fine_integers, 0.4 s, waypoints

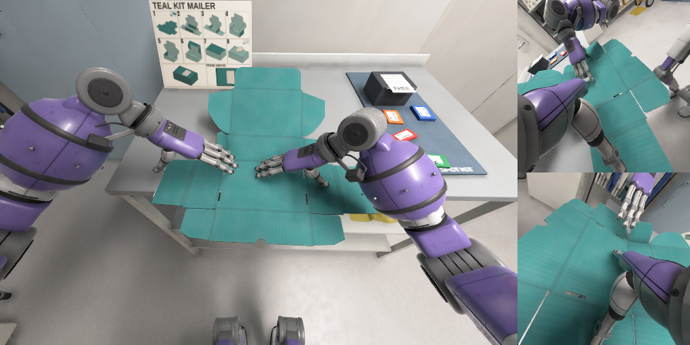R 446 -100 815, -2 -9 -100, 26 96 -9, 96, tips 6 -30 112, 27 147 93, 2 157 97, -18 146 97. L 443 166 876, -1 11 -99, -4 99 11, 96, tips 17 31 114, 27 -144 97, 5 -153 102, -18 -145 97. Base. Head 0 54. Camera 173 0 1250, 58 0 -81, 0 -100 0
44595,-10018,81533,-4185,-31059,1357,9600,550,-3048,11202,2739,14671,9306,231,15707,9729,-1777,14588,9657,44258,16562,87564,566,-31319,-1801,9600,1695,3130,11362,2676,-14358,9665,451,-15316,10179,-1790,-14473,9705,0,0,0,7,9507

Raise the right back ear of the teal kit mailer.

44647,-10191,80815,-4209,-30888,1763,9600,387,-2832,11325,2761,14766,9148,-72,14704,10814,-1774,14555,9697,44183,14375,82142,551,-31300,-1714,9600,1699,3126,11365,2684,-14424,9599,451,-15252,10240,-1793,-14418,9751,-12,-11,0,29,9501
